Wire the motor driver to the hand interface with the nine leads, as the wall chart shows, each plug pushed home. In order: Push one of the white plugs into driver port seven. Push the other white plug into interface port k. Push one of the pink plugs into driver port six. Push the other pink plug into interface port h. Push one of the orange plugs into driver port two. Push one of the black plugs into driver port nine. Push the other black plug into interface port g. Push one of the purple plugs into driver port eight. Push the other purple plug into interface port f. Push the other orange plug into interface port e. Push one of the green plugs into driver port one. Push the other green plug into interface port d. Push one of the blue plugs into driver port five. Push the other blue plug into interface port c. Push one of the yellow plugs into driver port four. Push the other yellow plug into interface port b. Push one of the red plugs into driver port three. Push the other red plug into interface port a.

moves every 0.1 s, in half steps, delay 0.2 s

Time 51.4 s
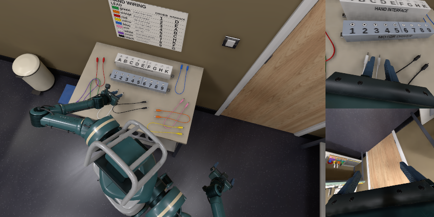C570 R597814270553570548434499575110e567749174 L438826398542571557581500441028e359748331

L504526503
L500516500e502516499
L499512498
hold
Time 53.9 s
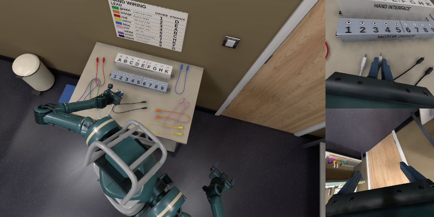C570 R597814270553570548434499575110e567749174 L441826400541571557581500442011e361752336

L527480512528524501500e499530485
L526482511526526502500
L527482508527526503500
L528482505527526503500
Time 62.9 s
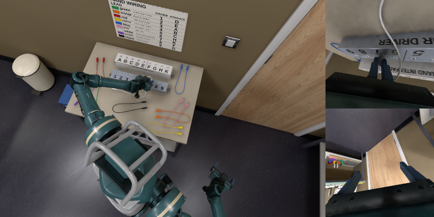C570 R597814270553570548434499575110e567748174 L491823420546570555424498565011e398752381

hold
hold
L500496500500500500515
L500496500500500500513
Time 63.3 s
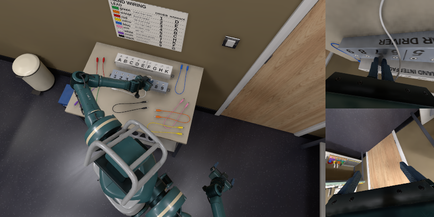C570 R597814270553570548434499575110e567748174 L491823420545570555424498565011e398752381

hold
hold
L494494494
L488482486
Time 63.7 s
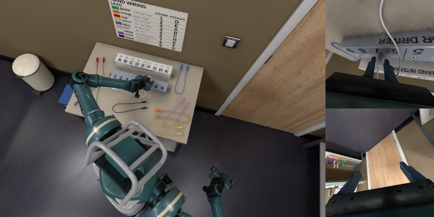C570 R597814270553570548434499575110e567748174 L491823420545570555424498565024e398752381

L482466480500500500505
L480454477
L480446477500500500508
L482442480
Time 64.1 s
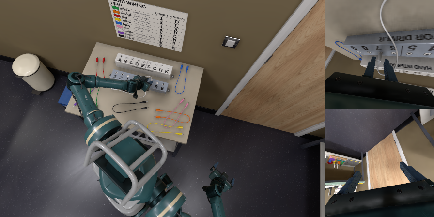C570 R597814270553570548434499575110e567748174 L488817417545570555424498565028e394750379

L487458484
L493480492
hold
hold
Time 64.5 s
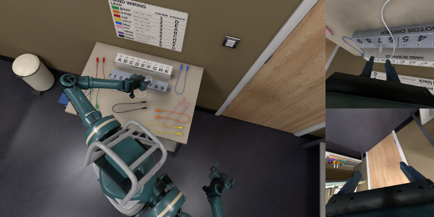C570 R597814270553570548434499575110e567748174 L484807413545570555424498565032e387747375

L497498499488494491500
L495494498479486482500
L493492499475482479500
L493492499472482479500
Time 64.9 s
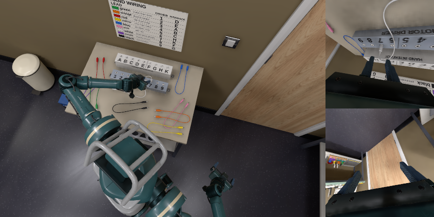C570 R597814270553570548434499575110e567748174 L484806413547571552422506562032e386747374

L493492499472484479500
L492492498475482479500
L492492498475482479500
L492492498475482479500
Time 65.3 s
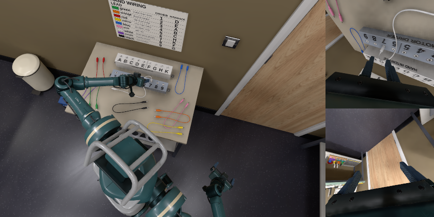C570 R597814270553570548434499575110e567748174 L482805412552573544417530548032e383746371

Re501500502 L493494499475482479500e485506485
L492494498473482480500
L492492498473482480500
L492494498474482482500
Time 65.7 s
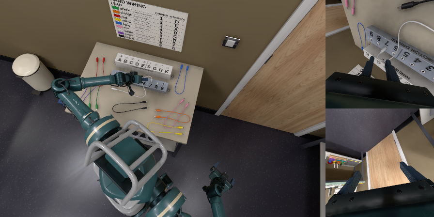C570 R597814270553570548434499575110e567748174 L481803412558572538418551528032e379746368

L492494498476480481500
L492494498476480481500
L492494498474480482500
L493494499474480482500
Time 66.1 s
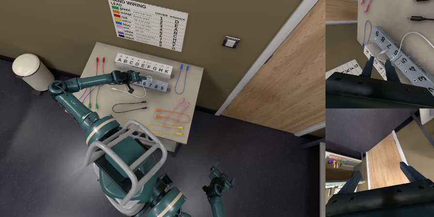C570 R597814270553570548434499575110e567748174 L479801411563570533425565504032e377746365

L492494498474478482500
L490494499475478484500
L492494498475478484500
L492496498475478484500
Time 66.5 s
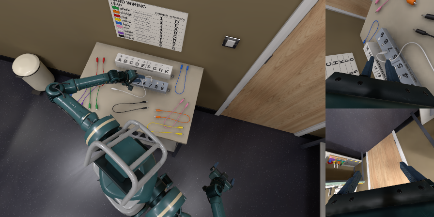C570 R597814270553570548434499575110e567748174 L477800411567568530436574479032e374746362

L492496498477478483500
L490496499475478484500
L490496499475478484500
L490496499476476486500e490506485
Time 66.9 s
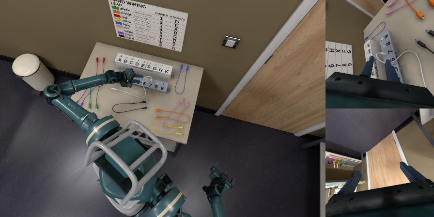C570 R597814270553570548434499575110e567748174 L475799411571564529451575455032e372746359

L489498497476476486500
L490496499476476486500
L490496499476474486500
L487498498477474487500
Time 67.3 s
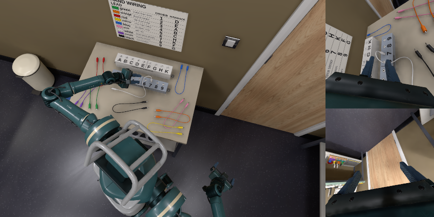C570 R597814270553570548434499575110e567749174 L472798410573562530469569434032e370746356

L487498498477474487500
L488498500478474489500
Re500498500 L488500500478472489500e492508486
L488500500478472489500
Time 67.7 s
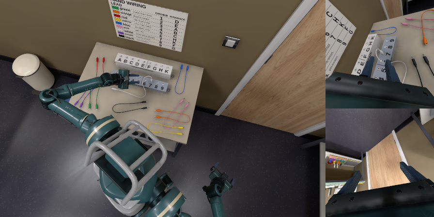C570 R597814270553570548434499575110e567749174 L470797410572560534491557419032e368746353

L488498500480472488500
L488500500480470488500
L488500500481470490500
L486500499479468491500
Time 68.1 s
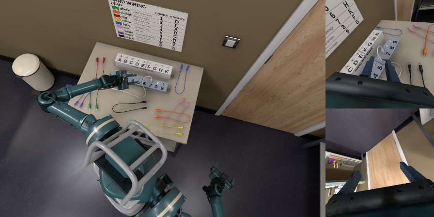C570 R597814270553570548434499575110e567749174 L467797410569560540514543411032e366747350

L486500499479468491500
L487502501482470492500
L493502499491482496500
hold
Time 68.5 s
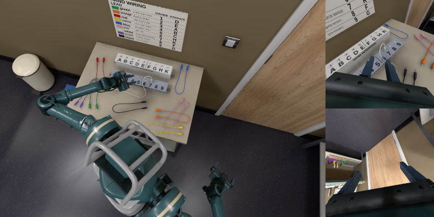C570 R597814270553570548434499575110e567749174 L464797410563562546538528412032e365750347

hold
hold
L494500501494486497500e499514494
L487502501484472493500
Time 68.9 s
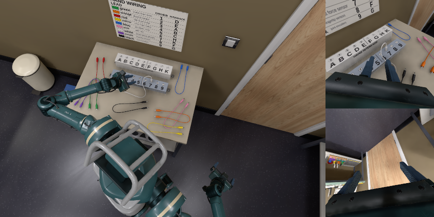C570 R597814270553570548434499575110e567749174 L463798410561562548543525413032e365751347

L486504499484468493500
L484506500484466493500
L484504500485466494500
L483506498485466494500
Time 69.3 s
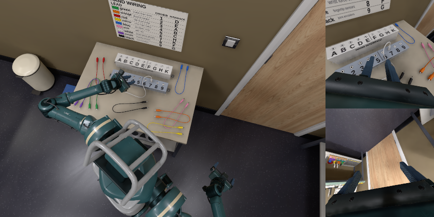C570 R597814270553570548434499575110e567748174 L461798410554565554560515422032e365755345

L484506500487466493500
L482506501488466495500
L482506501489464497500
L482506501491464496500e511512517
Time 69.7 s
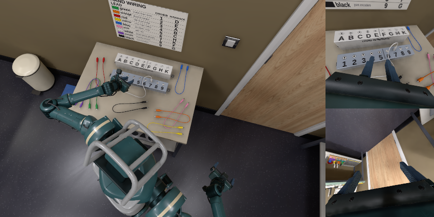C570 R597814270553570548434499575110e567748174 L457799410542568560579504439032e365758346

L482508501491464496500
L480510502492464498500
L480510502492464498500
L481510499493464499500
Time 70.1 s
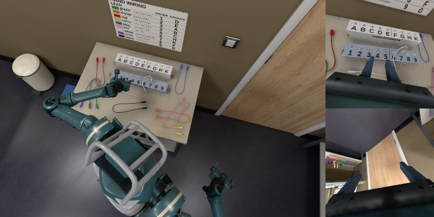C570 R597814270553570548434499575110e567748174 L453801410527572564593497463032e367760349

L479510500493464499500e517474534
L479510500495462498500e518464538
L479512500496462500500
L480512502496464500500
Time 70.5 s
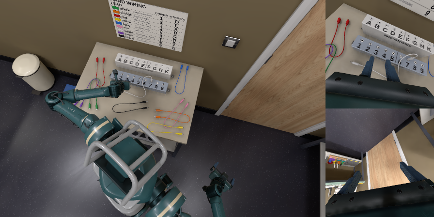C570 R597814270553570548434499575110e567748174 L448803410510575565599495491032e370757355

L480512502497464499500
L479512500498462501500
L479512500497462504500
L479512500496462502500
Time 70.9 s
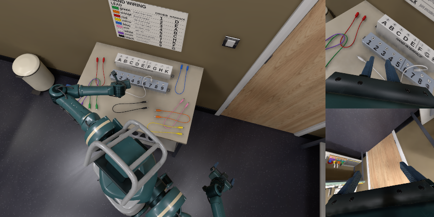C570 R597814270553570548434499575110e567748174 L444806410492576564598494519032e375752363

L479512500498462501500
L479512500499464503500
L482512501499464503500
L482512501499462503500
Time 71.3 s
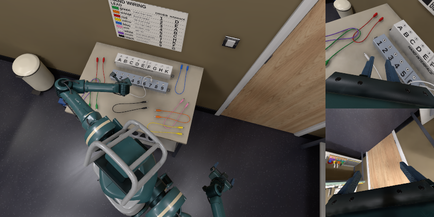C570 R597814270553570548434499575110e567748174 L439809410473577558588496547032e382749370

L482512501500462504500
L482510501500464504500
L484510500502464504500
L484508500502464504500
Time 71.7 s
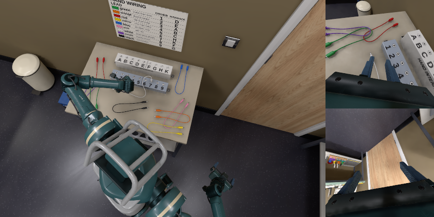C570 R597814270553570548434499575110e567748174 L435811410455576547571498570032e389747376

L485506501500464504500
L485506501500462504500
L484506500503462505500
L487510501503466505500
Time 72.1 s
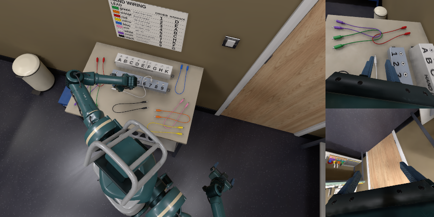C570 R597814270553570548434499575110e567748174 L431813410442574533549500587032e395745380

L488530500500472504500
L491546500499480503500
L493534499501490502500
hold
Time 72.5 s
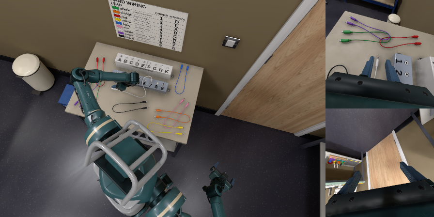C570 R597814270553570548434499575110e567748174 L429818410433571519526500596032e400745383

L500500500500500500500
hold
hold
L496520502500500500497
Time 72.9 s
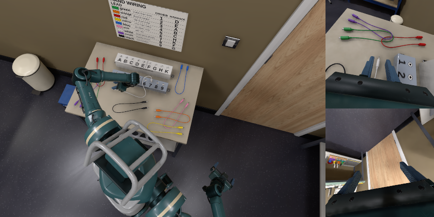C570 R597814270553570548434499575110e567748174 L428821410432571517524500597032e402746384

L492542502500502500494
L490550503
L491546505
L495536503
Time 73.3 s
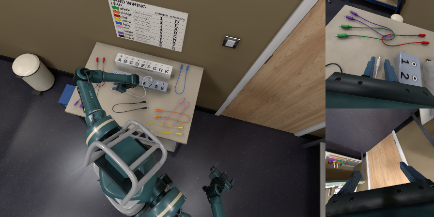C570 R597814270553570548434499575110e567748174 L427827410432571517524500597026e404747384

L498524501
L500516500
L500510500
hold
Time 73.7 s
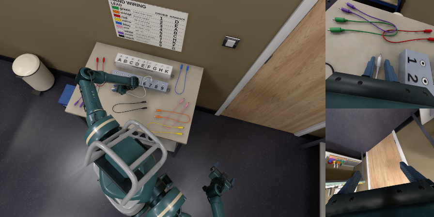C570 R597814270553570548434499575110e567748174 L426834411432571517524500597026e406749385

hold
L500500500500502500474
hold
hold
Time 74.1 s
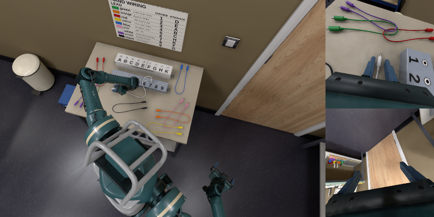C570 R597814270553570548434499575110e567748174 L426835411432571517525500597026e407750386

hold
hold
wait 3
L504466500496500484500
L511432499492498468500
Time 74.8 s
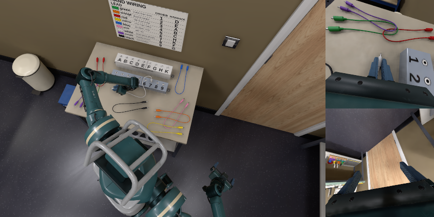C570 R597814270553570548434499575110e567748174 L426835411432571518525500597010e407750386

L516424496491498464500
L525430495491500464500
L545434494491498464500
L562438493492496465500
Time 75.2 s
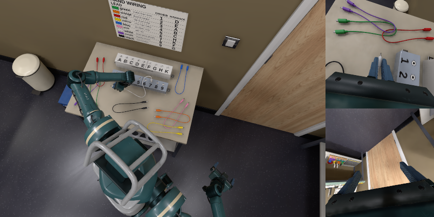C570 R597814270553570548434499575110e567748174 L428823410447583514525499597010e394747379

L576444493492494468500
L585450492492494468500
L590456494493492467500
L592462493493492467500
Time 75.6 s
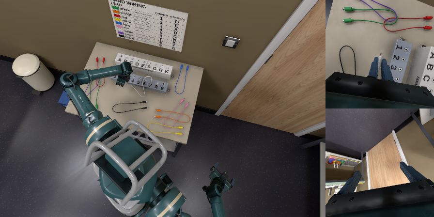C570 R597814270553570548434499575110e567748174 L441809409470595508522499598010e390746376

L591466496495492466500
L593470499494492464500
L596476500494492464500
L597478502496490463500
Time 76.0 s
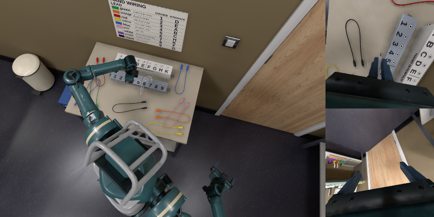C570 R597814270553570548434499575110e567748174 L461801408494600502516499599010e395743380

L600480507499488464500
L600484511499488464500
L599486518499488464500e533492514
L591490528499488464500
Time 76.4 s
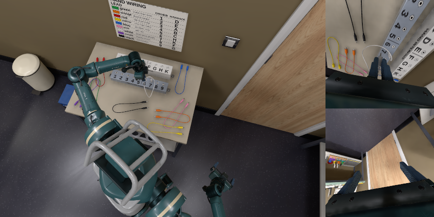C570 R597814270553570548434499575110e567748174 L483795408521598500508498600010e401742383

L582494542500486463500
L570500553502486467500
L560506567502486471500
L551514579503484473500
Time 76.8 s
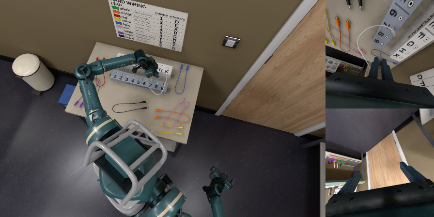C570 R597814270553570548434499575110e567748174 L503793414547588502498499600010e408741386

L545524585504486477500
L537534580504490482500
L524552569505492484500
L508566552504496486500
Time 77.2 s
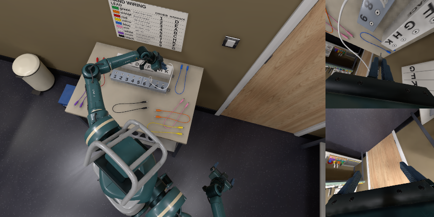C570 R597814270553570548434499575110e567748174 L515795431563577509487499599010e417745389

L500548530502498492500
hold
L498500501502500499500
hold
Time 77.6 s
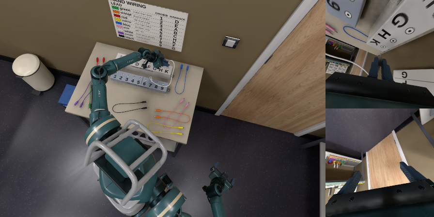C570 R597814270553570548434499575110e567748174 L519806442570571512483499599010e423752390

L498502501
hold
hold
hold
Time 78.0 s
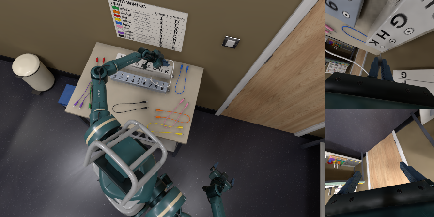C570 R597814270553570548434499575110e567748174 L519806442570570513483498599010e423752390

hold
hold
hold
hold
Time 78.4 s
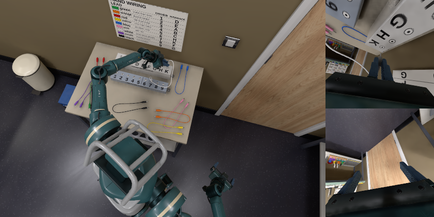C570 R597814270553570548434499575110e567748174 L519806442570570513483498599010e423752390

hold
hold
hold
hold
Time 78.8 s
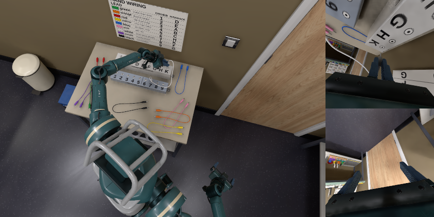C570 R597814270553570548434499575110e567748174 L519806442570570513484498599010e423752390

hold
hold
hold
hold
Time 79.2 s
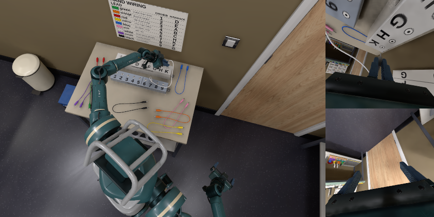C570 R597814270553570548434499575110e567748174 L519806442570570513484498599010e423752390

hold
hold
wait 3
L498510501
L498520501
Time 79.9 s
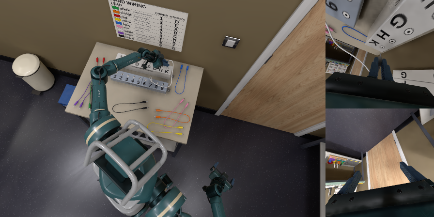C570 R597814270553570548434499575110e567748174 L519806442570570513483498599010e423752390

L500520500
L499516498
hold
L500502500
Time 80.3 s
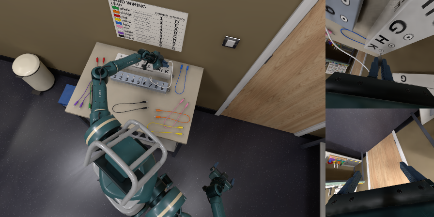C570 R597814270553570548434499575110e567748174 L519810442570570513483499599010e424754390

hold
hold
hold
hold
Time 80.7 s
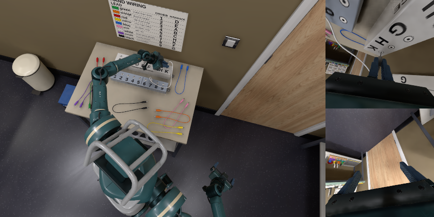C570 R597814270553570548434499575110e567748174 L518811442570570513483498599010e424754390

hold
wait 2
L501502502
L501506502
L500510500
